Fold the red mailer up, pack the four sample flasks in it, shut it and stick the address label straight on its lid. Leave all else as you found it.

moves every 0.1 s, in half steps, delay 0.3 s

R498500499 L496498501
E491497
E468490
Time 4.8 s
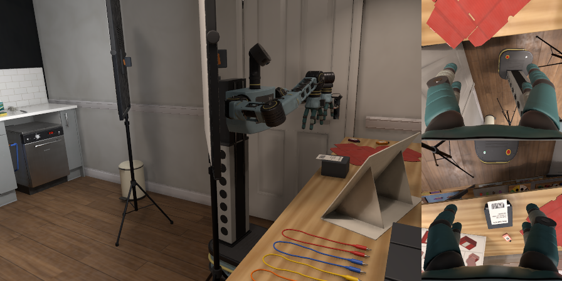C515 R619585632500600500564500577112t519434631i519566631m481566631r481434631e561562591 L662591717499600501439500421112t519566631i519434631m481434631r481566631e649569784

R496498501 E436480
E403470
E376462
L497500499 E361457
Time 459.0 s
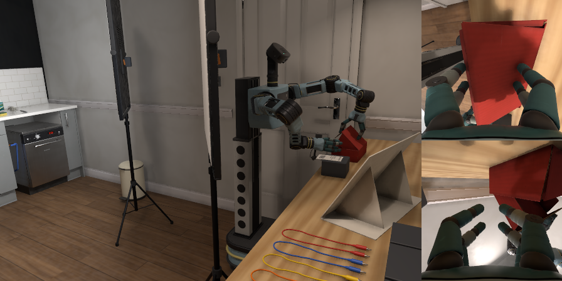C515 R660619657599512497503497600024t519480631i519520631m481519631r481481631e581564605 L690613690477596515579528445084t519550632i519450632m481449632r481549633e685549755

Lt500498500i500508500m500507500r500496500
Lt500497500
hold
hold
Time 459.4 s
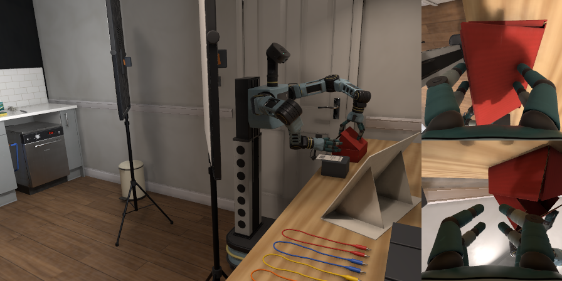C515 R660619657599512497503497600024t519480631i519520631m481519631r481481631e581564605 L690614690483598511580520444084t519550632i519450632m481450632r481548632e685548758

hold
hold
L499504503
L498506504498500497500
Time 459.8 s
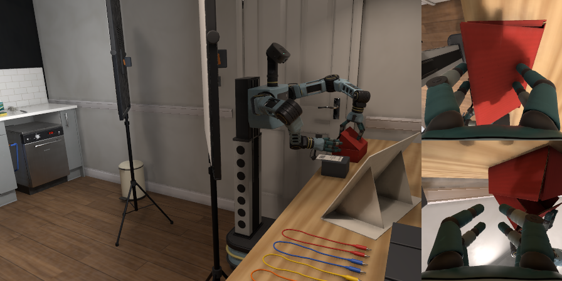C515 R660619657599512497503497600024t519480631i519520631m481519631r481481631e581564605 L690614690483598510580519444080t519549632i519453632m481452632r481548632e685548759

L496508505496500493500
L496510505494500490500
L494512506493500488500
L494514506492500486500
L492514507490500487500
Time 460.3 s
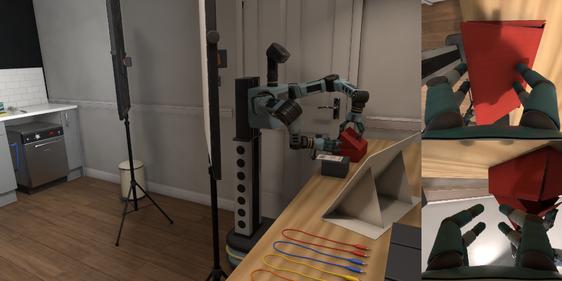C515 R660619657599512497503497600024t519480631i519520631m481519631r481481631e581564605 L689615691486599508581516443079t519548632i519453632m481453632r481547632e686548760

L494514506490500487500
L494514506490500487500
L494512506491500489500
L496510505492500491500
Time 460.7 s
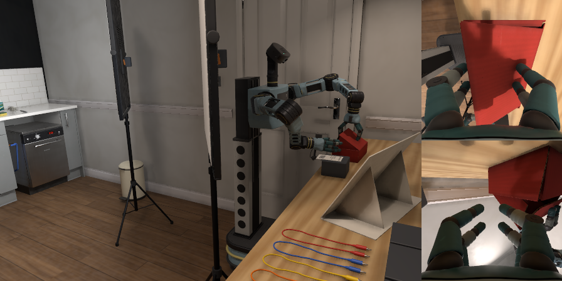C515 R660619657599512497503497600024t519480631i519520631m481519631r481481631e581564605 L689617691494600503582507443079t519548632i519454632m481453632r481547632e686547763

L498508504t500496500i500508500m500507500r500494500
hold
Lm500506500
Li500506500
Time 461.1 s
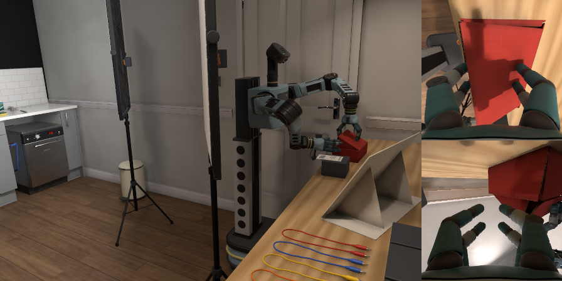C515 R660619657599512497503497600024t519480631i519520631m481519631r481481631e581564605 L688618692500600498582499443078t519548632i519454632m481453632r481547632e686546767

Lt500498500i500504500m500503500r500496500
Lt500499500i500502500m500501500r500499500
Lt500501500i500501500m500499500r500500499
Li500499500m500498500r500501500
Lt500501500
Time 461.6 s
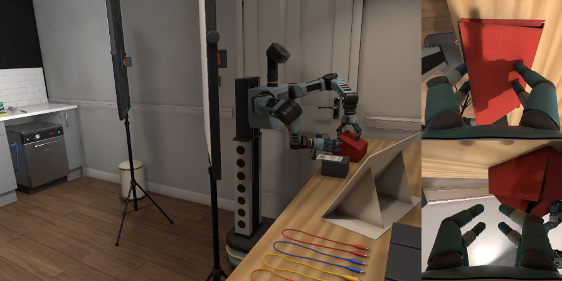C515 R660619657599512497503497600024t519480631i519520631m481519631r481481631e581564605 L688619692501600497582498443075t519547632i519456631m481455632r481546632e686546767

Lm500499500r500501500
Li500501500
Li500503500m500502500r500499500
Lt500499500m500503500
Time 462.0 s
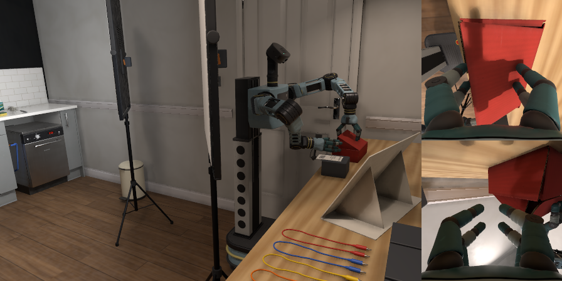C515 R660619657599512497503497600024t519480631i519520631m481519631r481481631e581564605 L688619692500600498582498443080t519548632i519452631m481452632r481548631e686546767

Lt500498500i500506501m500505501r500496501
L501504502499500498500
L499506503498500497500t500499500i500505500m500504500r500498500
L499508503496500493500i500503500m500502500r500499500
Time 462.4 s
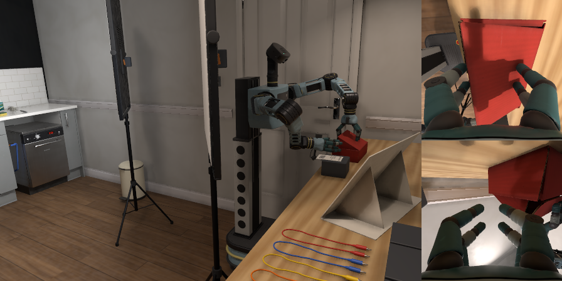C515 R660619657599512497503497600024t519480631i519520631m481519631r481481631e581564605 L688619692500600498582498443080t519548632i519452631m481451631r481548631e686546767

L498510504495500491500t500501500i500502500m500501500r500501500
L498510504494500490500i500501500
L498512504492500491500m500500499r500501500
L498512504492500491500
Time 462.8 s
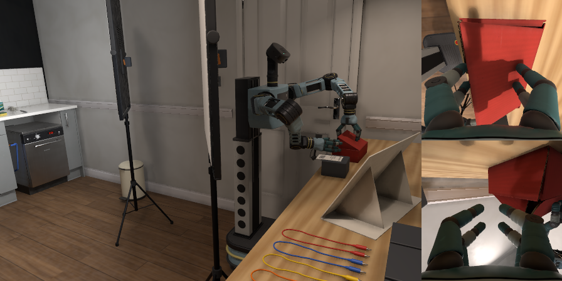C515 R660619657599512497503497600024t519480631i519520631m481519631r481481631e581564605 L688619692502600497582496443079t519548631i519453631m481452632r481547632e686546768

L498512504492500491500t500499500i500503501m500502500r500499500
L498510504495500491500m500503501r500498500
L498508504496500493500
L499506503497500495500r500499500
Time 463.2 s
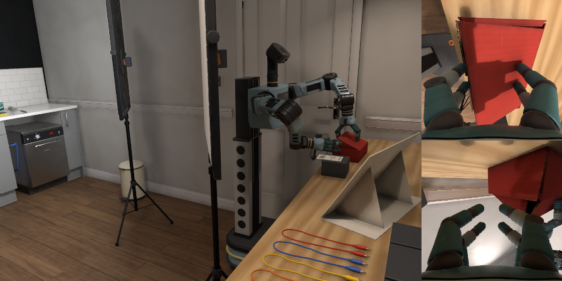C515 R660619657599512497503497600024t519480631i519520631m481519631r481481631e581564605 L687621692508599493581489443081t519549631i519452631m481451631r481549632e686546770

Li500504500r500498500
Lm500503500
Lt500498500i500505500m500504500
Lt500499500i500504500m500503500
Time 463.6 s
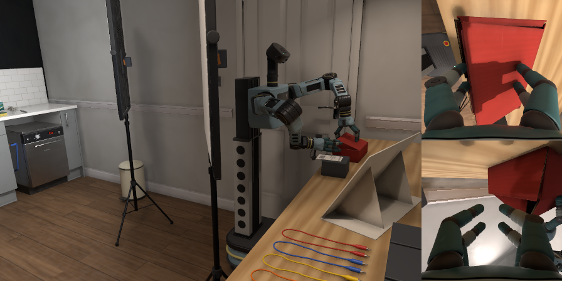C515 R660619657599512497503497600024t519480631i519520631m481519631r481481631e581564605 L687622692512599490581484443081t519549631i519452631m481451631r481549631e686546771

Li500503500m500502500r500499500
Li500502500m500501500
Lt500501500r500500501
Lt500501500i500497501m500497501r500499500
Lt500499500i500502502m500502502
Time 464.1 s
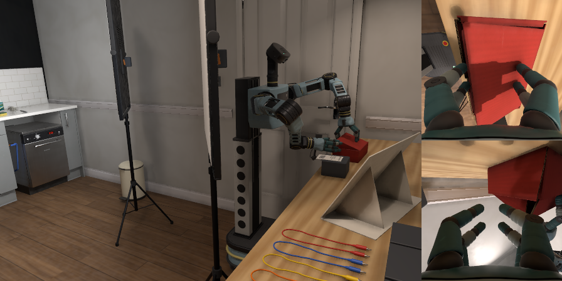C515 R660619657599512497503497600024t519480631i519520631m481519631r481481631e581564605 L687622692513599489581483443080t519549631i519452631m481452631r481548631e686546771

Lt500499500i500505503m500505503r500499500
Li500506503m500501502
Li500506503m500500502
Li500502502m500497501
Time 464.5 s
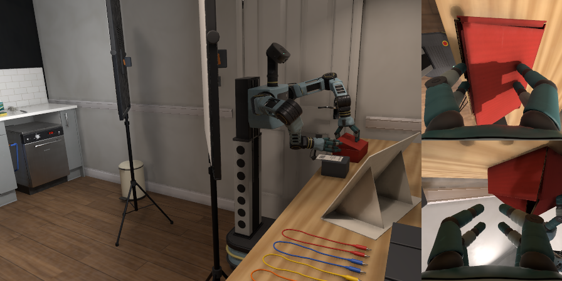C515 R660619657599512497503497600024t519480631i519520631m481519631r481481631e581564605 L687622692513599489581483443082t519549631i519451632m481450632r481548631e686546771

Li500498501m500494500
Li500492499m500491499
Li500486497m500490498
Li500483495m500491498
Li500483495m500492498
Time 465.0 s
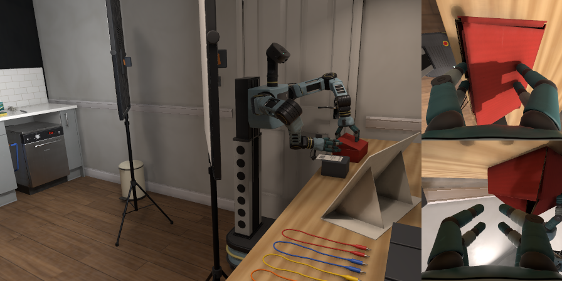C515 R660619657599512497503497600024t519480631i519520631m481519631r481481631e581564605 L687622692512599489581484443082t519549631i519451634m481448634r481549631e686546771

Li500488496
Li500496499
Li500501501
Li500504502
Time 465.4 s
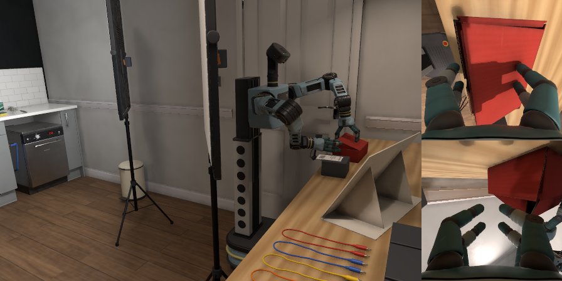C515 R660619657599512497503497600024t519480631i519520631m481519631r481481631e581564605 L687622692513599489581484443096t519549631i519436631m481438632r481548631e686546771

L499502503501500502500
L501504502502500503500
L501506502504500507500
L501506502506498506500
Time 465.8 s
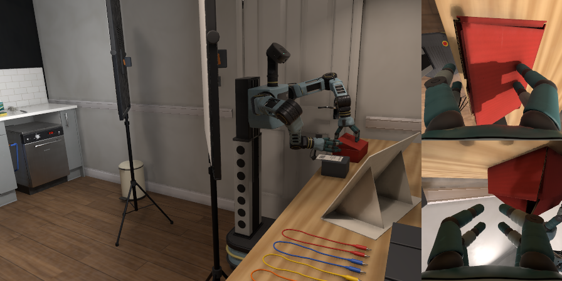C515 R660619657599512497503497600024t519480631i519520631m481519631r481481631e581564605 L687622692513599489581483443100t519549631i519433630m481435631r481548631e686546771

L501508502507498508500
L500510500508500509500
L501512502509500511500
L501512502507500512500
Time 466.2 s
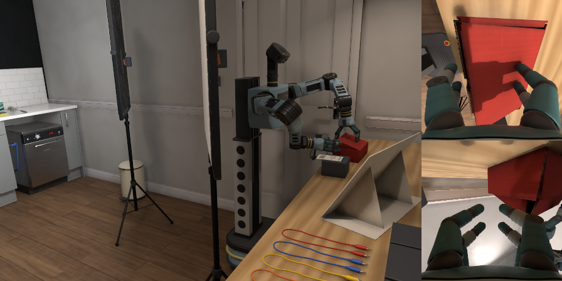C515 R660619657599512497503497600024t519480631i519520631m481519631r481481631e581564605 L687622692511599490581486443098t519549631i519435631m481435631r481549631e686546771

L503510501507500512500
L503510501507500512500
L503508501508500509500
L503508501508500509500e499502482
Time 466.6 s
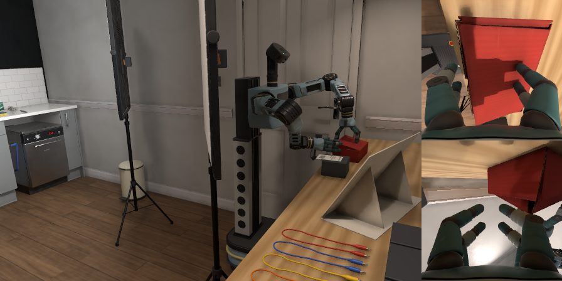C515 R660619657599512497503497600024t519480631i519520631m481519631r481481631e582564605 L687623692506600494582492443097t519548631i519435631m481435631r481548631e686547769

L503508501507500508500
L502508499507498508500
hold
Lr500502500
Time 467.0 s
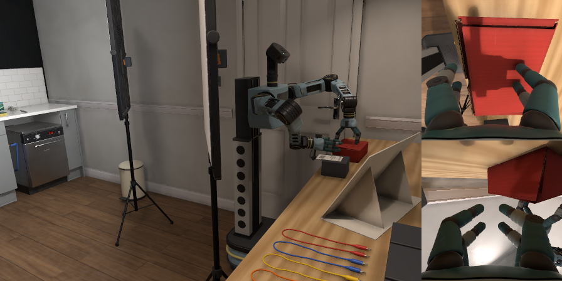C515 R660619657599512497503497600024t519480631i519520631m481519631r481481631e581564605 L688624692501600497582498442097t519548631i519435631m481435631r481547631e687548767

L501506502r500501500
hold
hold
L501502502
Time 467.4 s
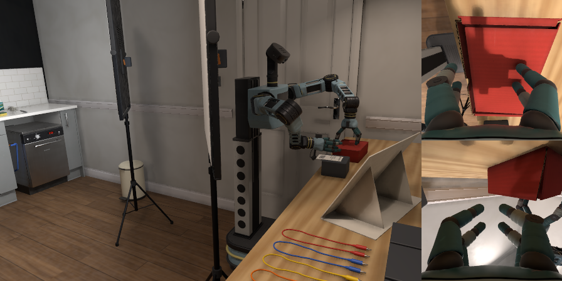C515 R660619657599512497503497600024t519480631i519520631m481519631r481481631e581564605 L688624692499600500582501443097t519548631i519435631m481435631r481547631e686548766

L501498502
L501494502
L501490502501500502500
L499488503
L497486502
L497500502m500499500
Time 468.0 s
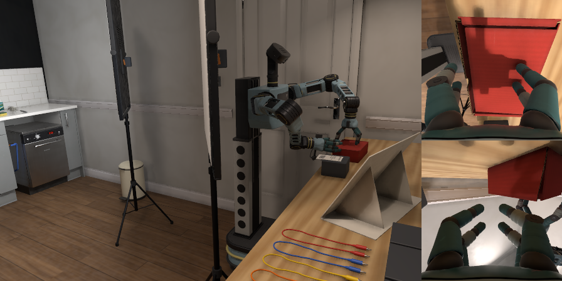C515 R660620657599512497503497600024t519480631i519520631m481519631r481481631e581564605 L688624692498600500582502443097t519548631i519435631m481435631r481547631e686548766

L498506501i500499500
hold
hold
hold
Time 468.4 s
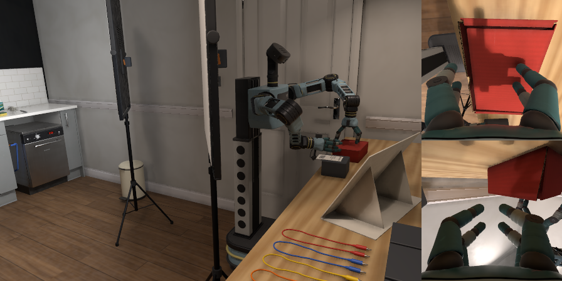C515 R660619657599512497503497600024t519480631i519520631m481519631r481481631e581564605 L688623692498600500582502443097t519548631i519435631m481434631r481548631e686548766

R498496501 L498496501
R498488501e500488500 L498488501e499490498
R498472501e500474500 L498472501e499474498
R499456503e497458499 L498454501e500460500
R499440503e495446499 L499438503e500448500
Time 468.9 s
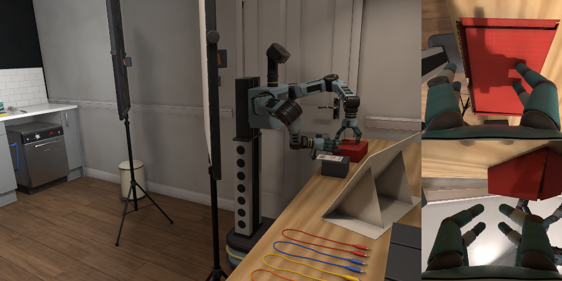C515 R660619657599512497503497600024t519480631i519520631m481519631r481481631e581563605 L688623692498600500582502443098t519548631i519434631m481434631r481548631e686548766

R498436504e497442499 L499436503e500446500
R497440502e497444499 L498442501e500446500
R498444501e500446500 L498446501e501448497
R500446500e503446501 L498448501e501446497
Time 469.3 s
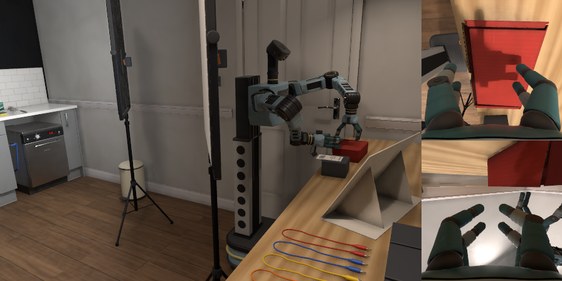C515 R660612657599512497503497600024t519480631i519520631m481519631r481481631e580555605 L688615692498600500582502443098t519548631i519434631m481434631r481548631e686540766

R500444500e503442501 L498444501e501444497
R499444503e503442501 L498444501e501444497
R498452504e506448503 L497450502e501446497
R497466502e508462502 L499466503e501462497
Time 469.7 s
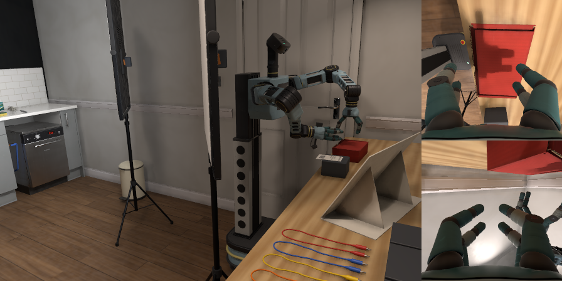C515 R660602657599512497503497600024t519480631i519520631m481519631r481481631e580546605 L688606692498600500582502443098t519548631i519434631m481434631r481548631e686530766

R498484501e505480501 L499484503
hold
hold
hold
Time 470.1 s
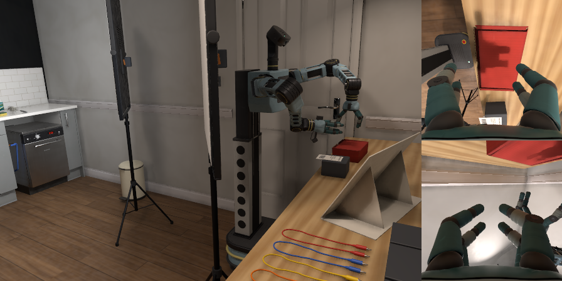C515 R660595657599512497503497600024t519480631i519520631m481519631r481481631e581540605 L688599692498600500582502443098t519548631i519434631m481434631r481548631e686524766

hold
R488498503508502498500t500498500i500503500m500503500r500497500e483516494 L499498498t500495500i500506500m500506500r500494500e499498498
R478500501515504494500e466534489 L501500495t500488500i500512500m500512500r500488500e499502491
R468502500521508492500e452548489 L504502491i500512500
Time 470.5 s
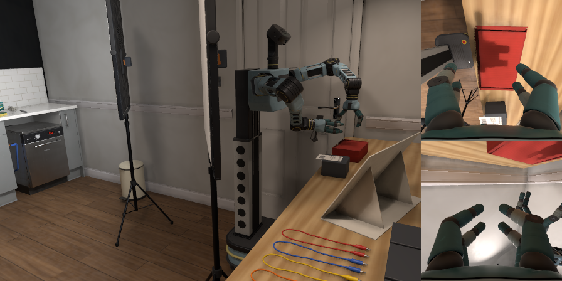C515 R660595657599512497503497600024t519480631i519520631m481519631r481481631e581539605 L688598692498600500582502443098t519548631i519434631m481434631r481548631e686523766

R460502498525508490500e444552491 L505502488t500488500i500511500m500510500r500488500
R455504498529510490500e443552494 L505502488499500498500t500488500i500511500m500510500r500488500
R454508496532510488500e443552498 L505502485t500488500i500511500m500510500r500488500
R454510496536512486500e445552501 L507502484t500488500i500511500m500510500r500488500
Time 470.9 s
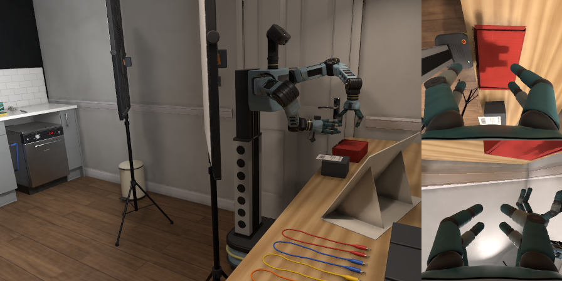C515 R657595657599510495506488599028t519478631i519522631m481522631r481478631e577543604 L689599691497600500582502443077t519537631i519445631m481444632r481538631e686523765

R453514495538512485500e449550504 L509504483t500487500i500511500m500510500r500487500
R450518494538512485500e451548507 L509506483t500488500i500511500m500510500r500487500
R450520494539512484500e453546511 L509504483t500494500i500511500m500510500r500494500
R449522492541514483500e452544514 L511504482t500496500i500512500m500511500r500494500
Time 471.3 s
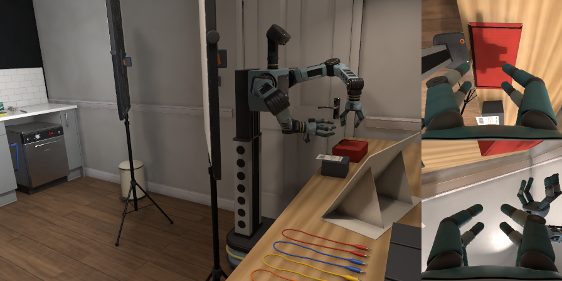C515 R649596656599504490511469594028t519478631i519523631m481522631r481478631e567552603 L690599688498600500582502443050t519523631i519457631m481455632r481524631e686524762

R450526490544514484500e452544516 L511504482499502498500i500512500m500512500
R451528487544514484500e450540517 L511506482i500513500m500512500
R452528484544514484500e453536518 L511506482i500513499m500513499
R455530482544516484500e465530516 L510504481i500512499m500514499
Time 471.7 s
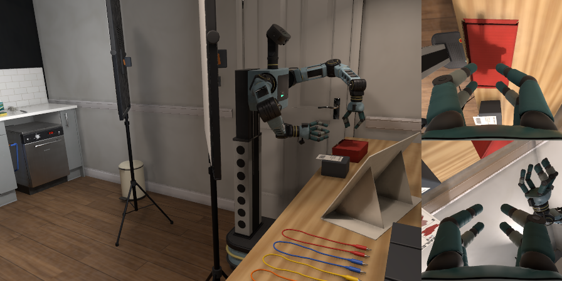C515 R640599654598498482514444582028t519478631i519523631m481522631r481478631e557562605 L692600684498600500582502443026t519513631i519471632m481469632r481514632e686525758

R460532479544516484500e480526514 L511504480i500506500m500509500
R464532477544516484500e490522510 L511506480i500505500m500506500
R467532475544514484500e495518507 L512506481497500499500m500504500
R469532474544514484500e498516508 L511506482
